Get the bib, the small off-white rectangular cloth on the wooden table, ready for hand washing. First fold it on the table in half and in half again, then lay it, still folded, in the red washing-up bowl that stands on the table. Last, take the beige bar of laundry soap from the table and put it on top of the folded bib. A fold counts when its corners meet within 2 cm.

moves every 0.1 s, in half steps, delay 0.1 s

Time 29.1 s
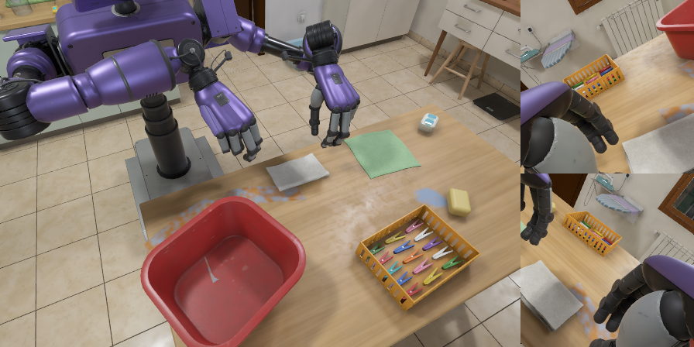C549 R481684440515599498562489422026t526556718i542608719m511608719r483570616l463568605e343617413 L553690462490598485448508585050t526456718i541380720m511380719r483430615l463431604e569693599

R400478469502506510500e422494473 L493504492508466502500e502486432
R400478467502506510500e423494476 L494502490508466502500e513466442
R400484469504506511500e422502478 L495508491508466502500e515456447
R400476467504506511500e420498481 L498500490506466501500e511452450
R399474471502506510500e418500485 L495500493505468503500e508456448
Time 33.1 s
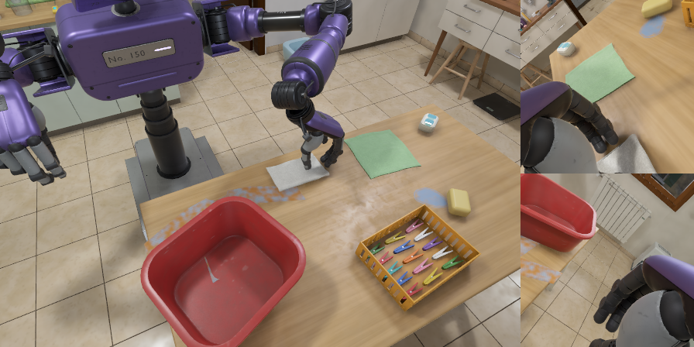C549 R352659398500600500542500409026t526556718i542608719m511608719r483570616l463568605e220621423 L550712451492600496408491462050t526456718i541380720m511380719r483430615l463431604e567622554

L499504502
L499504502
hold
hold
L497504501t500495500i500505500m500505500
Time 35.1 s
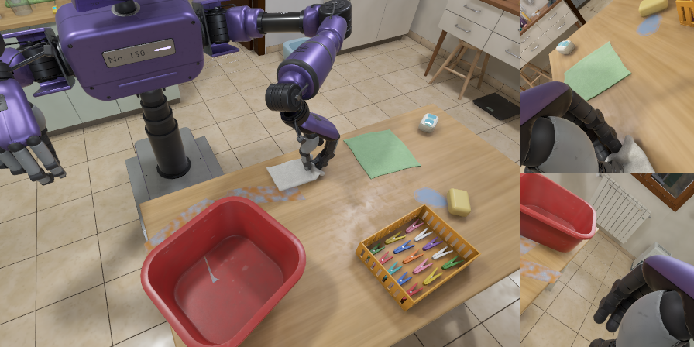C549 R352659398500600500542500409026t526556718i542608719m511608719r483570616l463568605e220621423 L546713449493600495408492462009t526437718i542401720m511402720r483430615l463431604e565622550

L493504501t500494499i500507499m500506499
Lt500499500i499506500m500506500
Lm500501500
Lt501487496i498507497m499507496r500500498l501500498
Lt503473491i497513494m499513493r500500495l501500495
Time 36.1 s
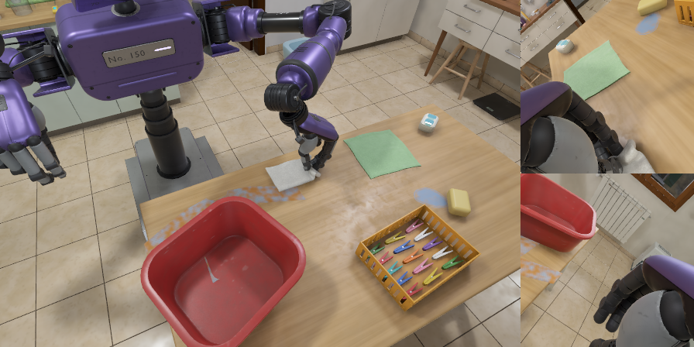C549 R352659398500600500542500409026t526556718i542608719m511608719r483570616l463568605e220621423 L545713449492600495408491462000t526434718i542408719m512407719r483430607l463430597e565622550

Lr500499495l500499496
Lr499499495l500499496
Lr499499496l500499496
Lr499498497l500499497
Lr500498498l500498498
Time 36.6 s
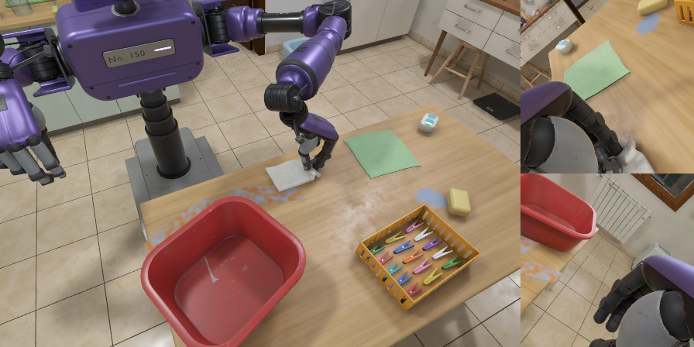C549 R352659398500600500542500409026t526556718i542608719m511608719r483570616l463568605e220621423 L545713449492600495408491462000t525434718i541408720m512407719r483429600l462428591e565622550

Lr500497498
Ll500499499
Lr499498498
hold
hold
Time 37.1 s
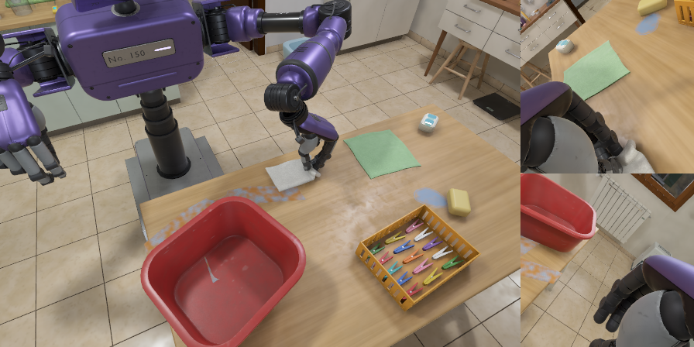C549 R352659398500600500542500409026t526556718i542608719m511608719r483570616l463568605e220621423 L545713449492600495408491462000t525434718i541408720m512407719r482425598l461426589e565622550

hold
Lr500499500
hold
hold
hold
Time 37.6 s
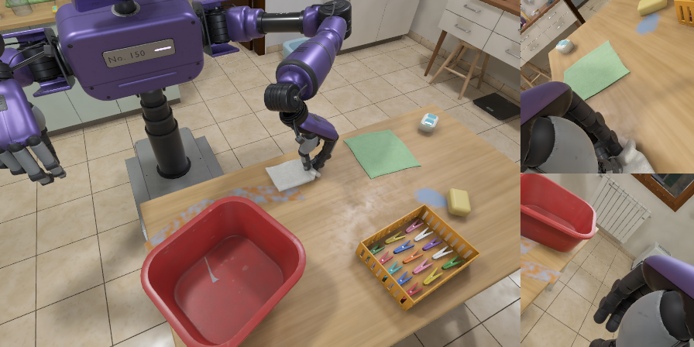C549 R352659398500600500542500409026t526556718i542608719m511608719r483570616l463568605e220621423 L545713449492600495408491462000t525434718i541408720m512407719r483425598l461426589e565622550

L498504504502500501500
hold
Li496517493
hold
hold
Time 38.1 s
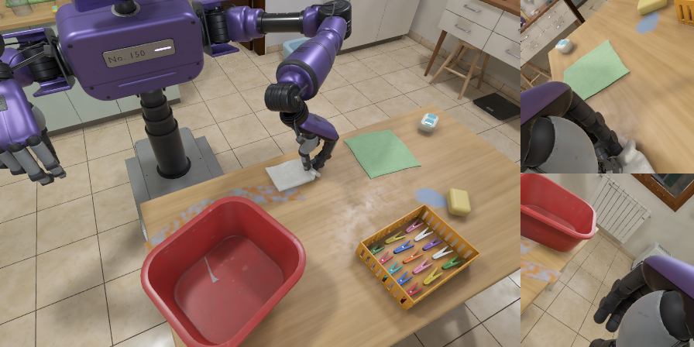C549 R352659398500600500542500409026t526556718i542608719m511608719r483570616l463568605e220621423 L545713449492600496408491462000t525434718i541408720m512407719r483425598l461426589e565622550

hold
hold
hold
hold
hold
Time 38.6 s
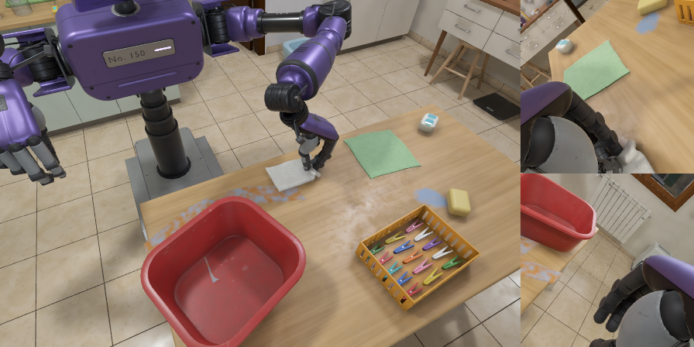C549 R352659398500600500542500409026t526556718i542608719m511608719r483570616l463568605e220621423 L545713449492600496408491462000t526434718i541408720m512407719r483425598l461426589e565622550

hold
hold
hold
hold
hold
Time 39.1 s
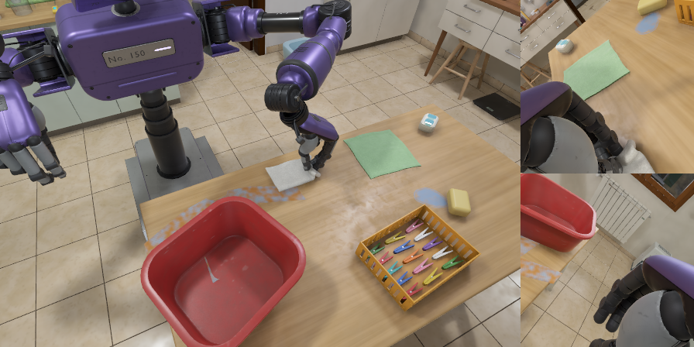C549 R352659398500600500542500409026t526556718i542608719m511608719r483570616l463568605e220621423 L545713449492600496408491462000t526434718i541408720m512407719r483425598l461426589e565622550

hold
hold
hold
hold
hold
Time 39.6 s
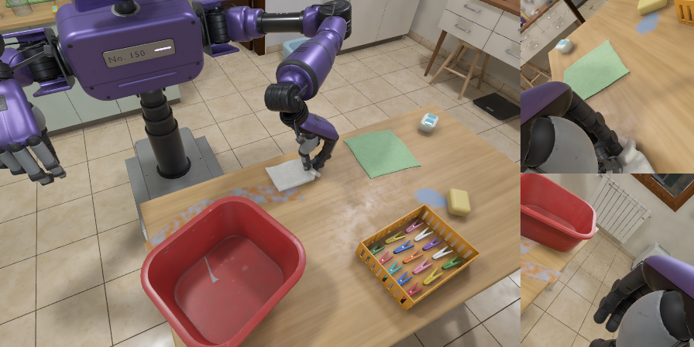C549 R352659398500600500542500409026t526556718i542608719m511608719r483570616l463568605e220621423 L545713449492600496408491462000t526434718i541408720m512407719r483425598l461426589e565622550

hold
hold
hold
L493482501501500498500e485484475
L487466498502500496500e476458468
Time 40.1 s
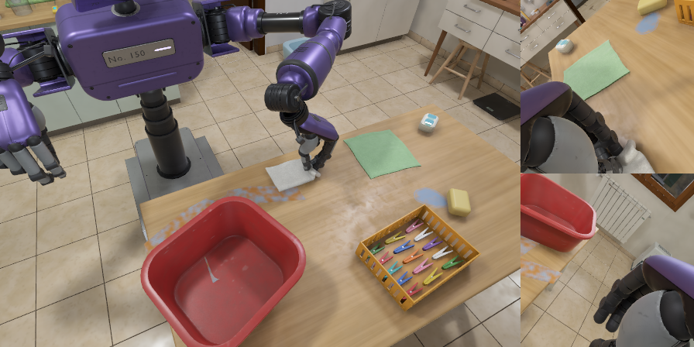C549 R352659398500600500542500409026t526556718i542608719m511608719r483570616l463568605e220621423 L545713449492600496408491461000t526434718i541408720m512407719r483425598l461426589e565622550

L480452495503500495500e464436460
R498498504 L473448491504500493500e451424449
L460448485507500486500e433414432
L449454482511500478500e411416405
R496498503498500499500 L436468476514500471500e399446379
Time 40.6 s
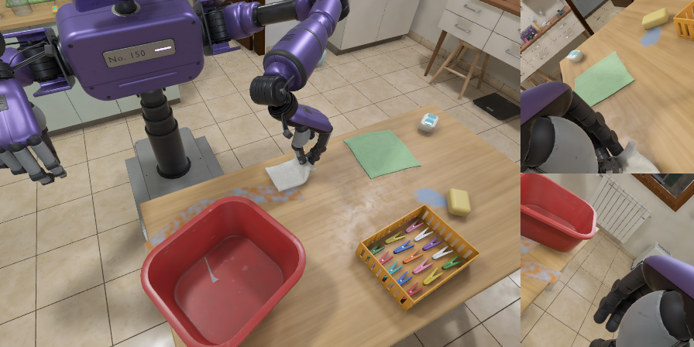C549 R353658398500600500542500409026t526556718i542608719m511608719r483570616l463568605e220620423 L538701446500600499408500461000t526434718i541408720m512407720r483425598l461426589e556602543

L431488473517500466500e394480366
L434510475517500466500e393508363
L440526477515502469500e401524378
L451532483511502477500e409522400
L463534489508502484500e418514422
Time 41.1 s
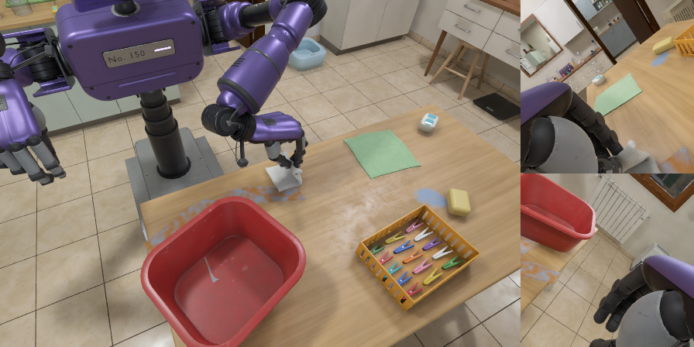C549 R352659398500600499541499409026t526556718i542608719m511608719r483570616l463568605e220620423 L523701440529595513413532463000t526433717i541408720m512406720r483425598l461426589e530593515

L475530492503502488500e441520442
L480524495502502492500e459526456
L489514499e480524472
Le494522484
hold
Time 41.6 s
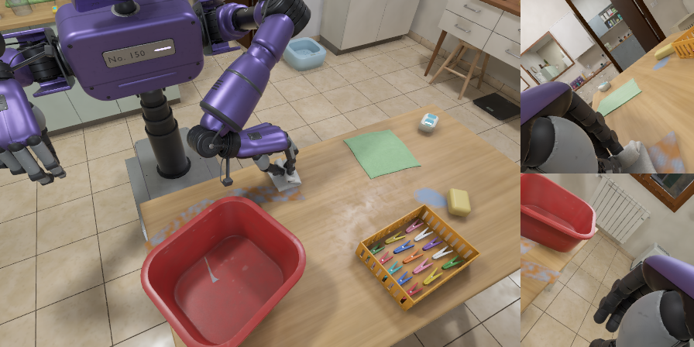C549 R352659398500600499541499409026t526556718i542608719m511608719r483570616l463568605e220620423 L519707438538591516416541465000t526433717i542407720m512406720r483425598l461426589e515595503

hold
hold
hold
Lt504469489i496515494m497515492r500500501l501501501
Lt502487494i499501497m498502495r499500505l501500504
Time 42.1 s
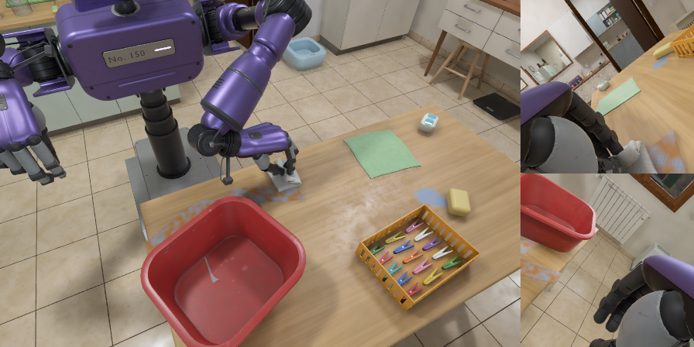C549 R352659398500600499542499409026t526556718i542608719m511608719r483570616l463568605e220621423 L519707438537592516415540465000t526433717i542407720m512406720r483425598l461426589e516595503

L499498502501500498500t501510499i500484500m499485498r500506509l502506508
Lt501520500i499488498m500480499r500504514l502504512
Lt501523502i500479500m500479501
Lt500514501i500486500m500489501r500500507l501500506
Lt500503501i501492501m500497501r500500504l500500503
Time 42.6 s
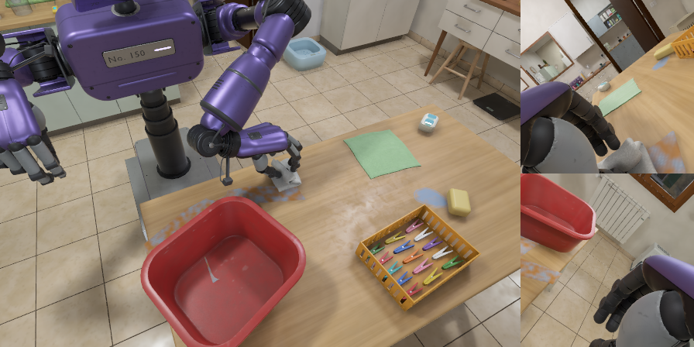C549 R352659398500600499542499409026t526556718i542608719m511608719r483570616l463568605e220620423 L519707438538591516416541465040t526452717i541387719m511384719r483429613l463431602e515595503

Lm500501500
L492496498r500500501
L477492493t500499500
R499498502 L464486487499500502500l501500500
L457480483497500505500
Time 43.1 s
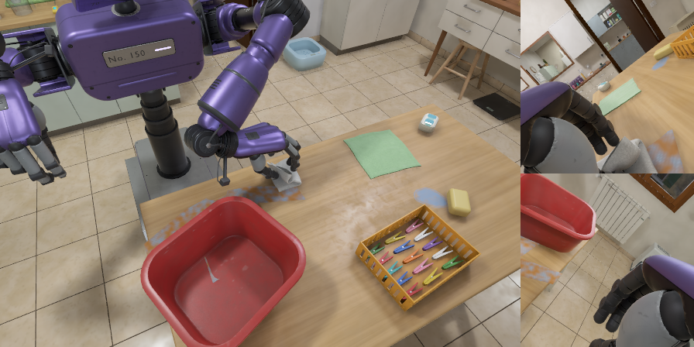C549 R352659398500600499541499409026t526556718i542608719m511608719r483570616l463568605e220620423 L515706437538591516416541465043t526453718i542384719m511383719r483430616l462431604e514595502

L464470487497500512500
L480454495492500521500
L497442501489500528500e538468545
L506438505487500531500e536452558
L506444505489500528500e533462552
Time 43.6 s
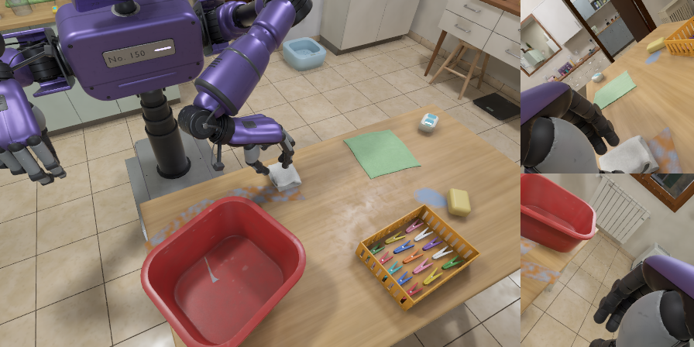C549 R353659398500600499542499409026t526556718i542608719m511608719r483570616l463568605e220621423 L509696434523597510410525463043t526452718i542384719m511383719r483430616l463431604e516589507

L505460504493500519500e525488530
L503478504497500510500
L500492500
L500494500500498500500
hold
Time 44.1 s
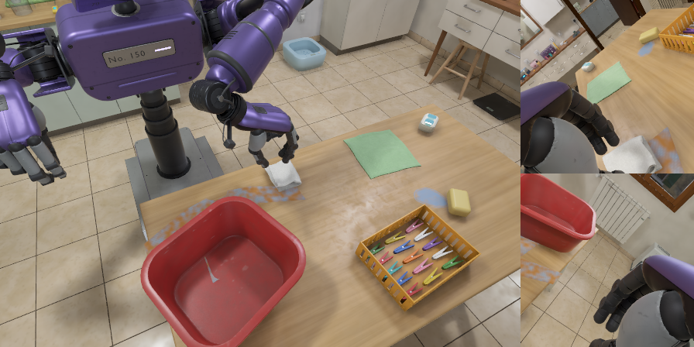C549 R352659398500600499542499409026t526556718i542608719m511608719r483570616l463568605e220621423 L509689434510599505408511462043t526452718i542384719m511383719r483430616l463431604e523581518

hold
L498500504
L498500504t500503500i500497500m500497500
L510504507498502504500t500512500i500489500m500489500
L524512514496502509500t500515500i500485500m500485500
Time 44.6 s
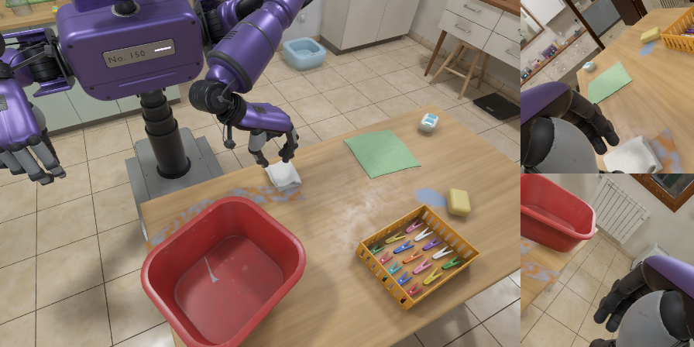C549 R352659398500600499542499409026t526556718i542608719m511608719r483570616l463568605e220621423 L509689434510599505408511462046t526454718i542382719m511382719r483430616l463431604e523581518

L543522526492502516500
L556530532489504522500e579534556
L554534531492504521500
L542538523494502517500
L524542514495500511500
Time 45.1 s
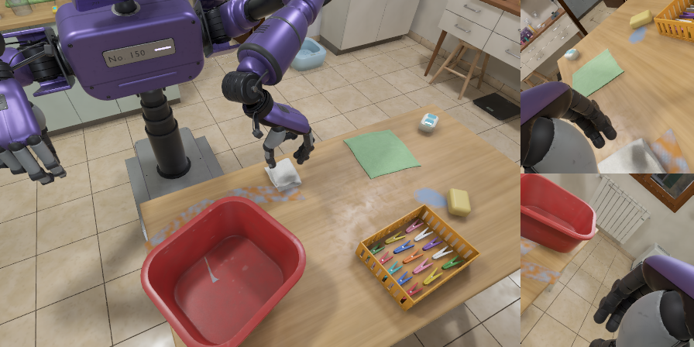C549 R353658398500600499542499409026t526556718i542608719m511608719r483570616l463568605e220621423 L520697440494600498406494465073t526468718i542368719m511368719r483430616l463431604e540585533

L514542509498500504500
L505540507
L499540502e493526468
L499536502e492524467
L499526502e493520472
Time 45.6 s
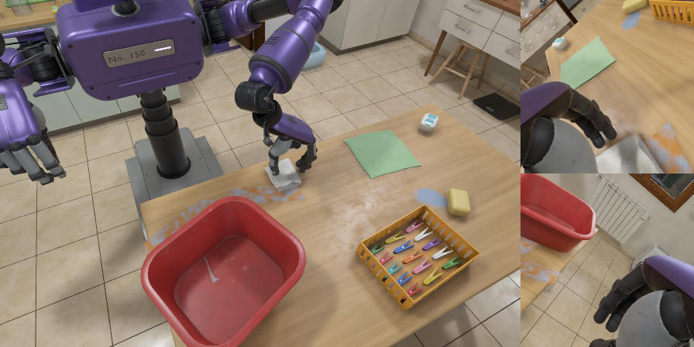C549 R352659398500600499541499409026t526556718i542608719m511608719r483570616l463568605e220621423 L523709441490599496407490466073t526468718i542368719m511368719r483430616l463431604e547593536

L498510504e495518478
L498502504e496516480
hold
hold
L498500504500500500500
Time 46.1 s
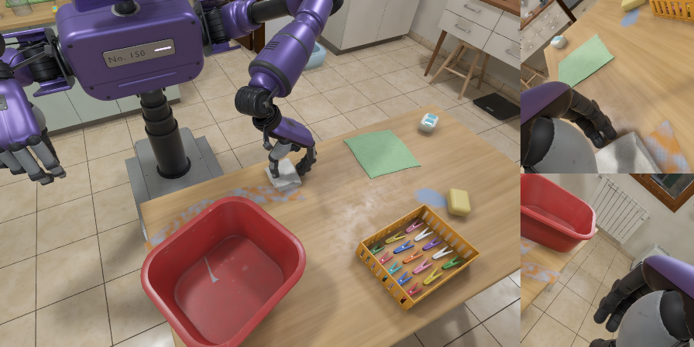C549 R352659398500600499542499409026t526556718i542608719m511608719r483570616l463568605e220621423 L523712441490599496407490466074t526468718i542368719m511368719r483430616l463431604e546594535

Lt500501499
L499502502
hold
hold
hold
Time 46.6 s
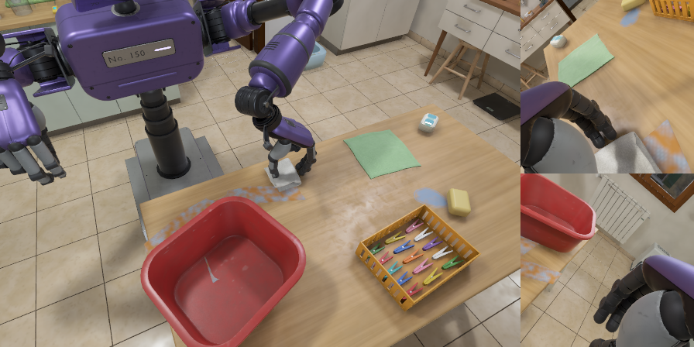C549 R352659398500600499541499409026t526556718i542608719m511608719r483570616l463568605e220621423 L523712441490599496407490465074t526469717i542368719m511368719r483430616l463431604e547594535

L497502501t500500501
hold
hold
L499504502i499500500
hold
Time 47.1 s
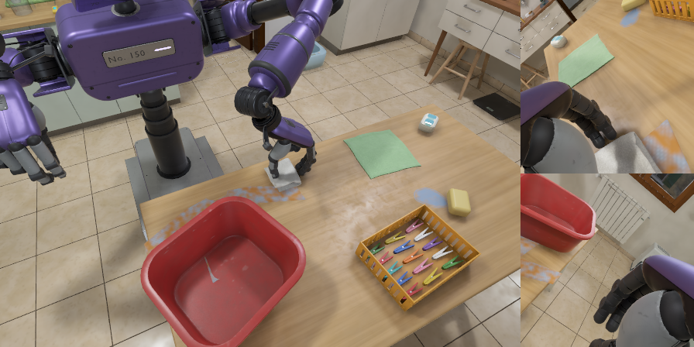C549 R352659398500600499542499409026t526556718i542608719m511608719r483570616l463568605e220621423 L523712441491599496407490465074t526468718i542368719m511368719r483430616l463431604e546594535

hold
hold
Lt500495500i500504500m500505500
L496502503
L495502502i500505500m500505500
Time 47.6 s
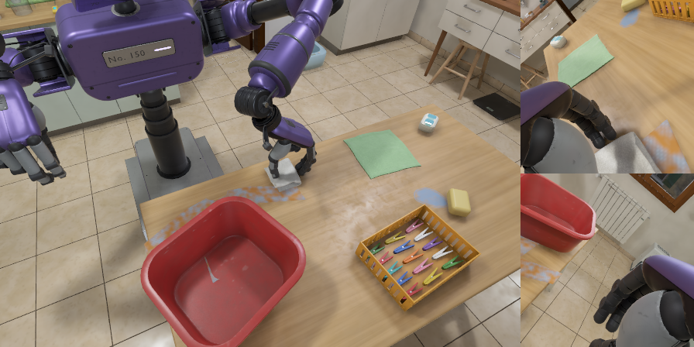C549 R352659398500600499542499409026t526556718i542608719m511608719r483570616l463568605e220621423 L523712441491599496407490466071t526467718i541370719m511370719r483430616l463431604e546594535

Lt500495500i500505500m500505500
L496502503m500505500
L496502503t500495500i500505500m500505500
L497502501t500495500i500504500m500505500
L497504501t500494500i500504500m500505500
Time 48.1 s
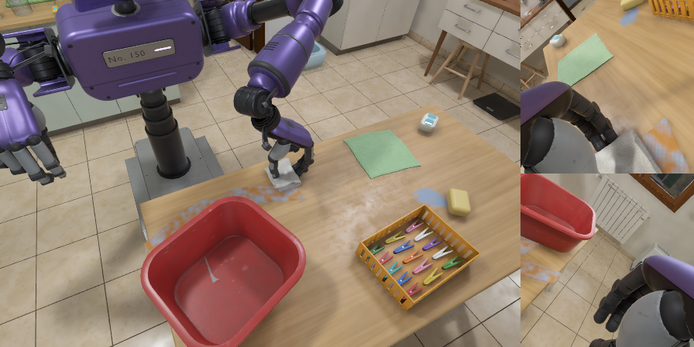C549 R352659398500600499542499409026t526556718i542608719m511608719r483570616l463568605e220621423 L522712441490599496407489466059t526462718i541377719m511378719r483430616l463431604e546594534

L496504503t500494499i500504500m500505500
L496502503t500493499i500504500m500505500
L496504503t500498499i500504500m500505500
L497504501i501505500m500505500
L497502501t500501500i501505500m500505500
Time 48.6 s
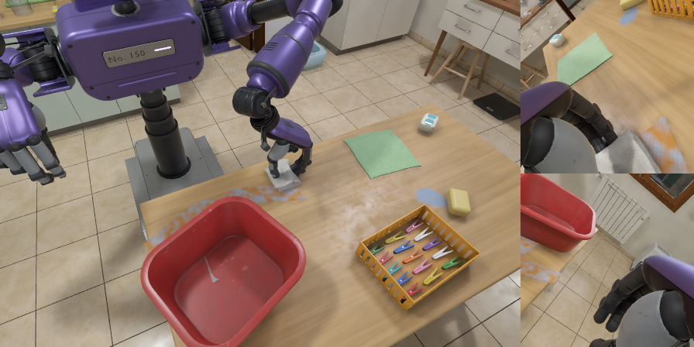C549 R352659398500600499541499409026t526556718i542608719m511608719r483570616l463568605e220621423 L521712440490599496407489466047t526458717i541383719m511386719r483430616l463431604e546594534

L496502503i500505500m500505500
L495504502i500505500m500505500
Li500505500m500505500
L496502500i500505500m500505500
L496502500i500505500m500505500
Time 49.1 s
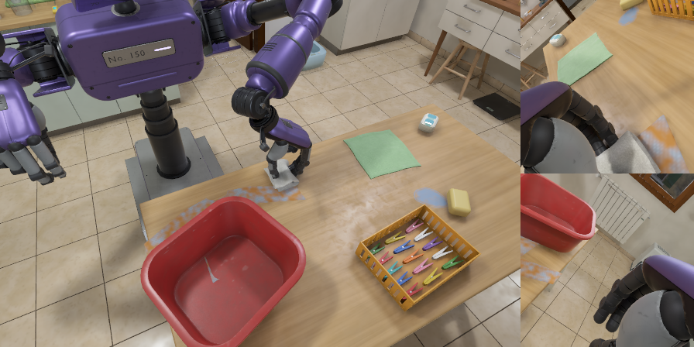C549 R352659398500600499541499409026t526556718i542608719m511608719r483570616l463568605e220621423 L520712440490599496407489466038t526457717i542391719m511394719r483430616l463431604e546594533

Li500505500m500505500
L495504502i500505500m500505500
Li500506500m500505500
L496502500i500506500m500505500
L494502499i500506500m500506500
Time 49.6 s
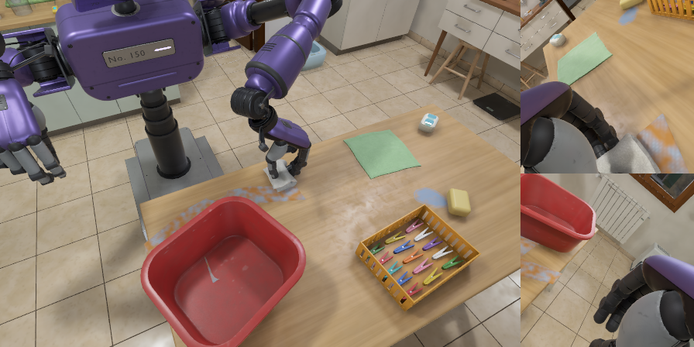C549 R352659398500600499542499409026t526556718i542608719m511608719r483570616l463568605e220621423 L519712440490599496407489465030t526456717i542399720m511401720r483430616l463431604e545594533

Li500506500m500506500
L495504502i500506500m500506500
L496504500i500507499m500506499
L496504500i499507499m500506499
Lt500493500i499503499m500503499
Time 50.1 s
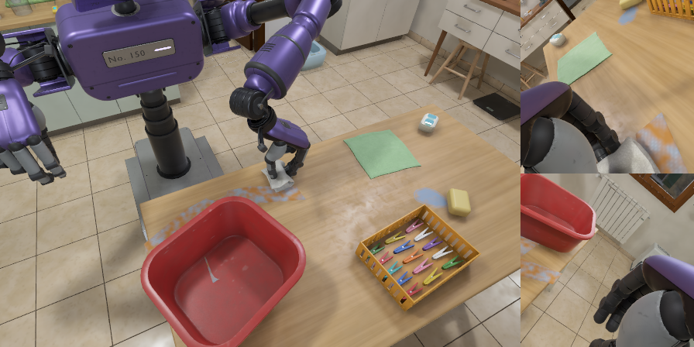C549 R352659398500600499542499409026t526556718i542608719m511608719r483570616l463568605e220621423 L519712440490599496407489465023t526458717i542408720m511409720r483430616l463431604e545594532

Lt502479497i498508497m500508496r500500496l500500497
Lt503466492i496513494m499513492r500500495l501500495
Lt503463490i496516494m498516492r500500495l501499495
L499504502t503466490i496514495r500500495l501499496
Li497514495r500499495l501499496
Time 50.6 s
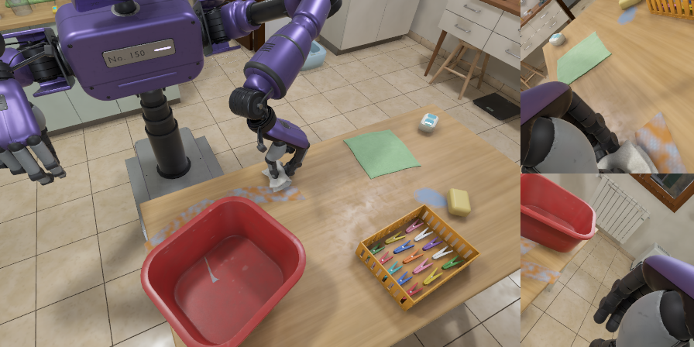C549 R352659398500600499542499409026t526556718i542608719m511608719r483570616l463568605e220621423 L518712439490599496407489466008t526449717i540414718m510415717r483430610l463431599e545594532

Lt503466490i496514495r500499495l501499496
Lt503465489m500513493r500499495l501499496
Lr500499495l500499496
Lt504464489i497514494r499499495l500499496
Lr499499496l500499496
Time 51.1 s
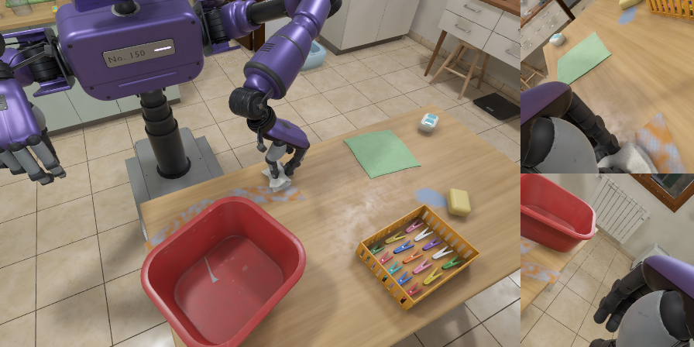C549 R352659398500600499542499409026t526556718i542608719m511608719r483570616l463568605e220621423 L518712439490599496407489465007t526448717i540415719m511415718r483429603l463429593e545594532

L499498502500500500500r499498497l500499497
L499484502t503464489l500498498
L499470502501500498500r500497498l500499499
L499450502t503464489
L497434501r499498499e486484493
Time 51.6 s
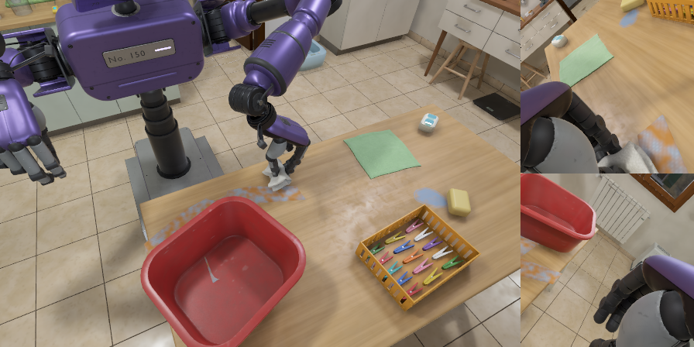C549 R353659398500600499542499409026t526556718i542608719m511608719r483570616l463568605e220621423 L518708440490599496407489465007t527448717i541415719m511414718r483426598l462427589e545593533

L496426498t503464489e483480494
L495428496501502498500e481482489
L490428488501504498500e477484482
L484424479501506498500e470482474
L478416467502508496500e459480465
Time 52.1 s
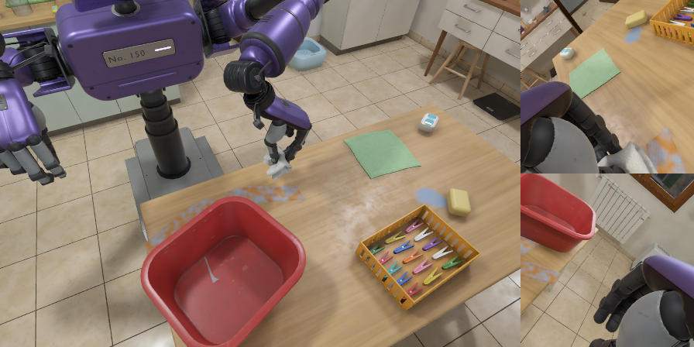C549 R353659398500600499542499409026t526556718i542608719m511608719r483570616l463568605e220620423 L517688437491600496406490467007t527447718i541415719m511414718r482425598l461427589e542585536

L470414456500510496500e450478456
L466414452499512493500
L465412449497512492500
L464416447497512492500
L463420444497514492500e437484451
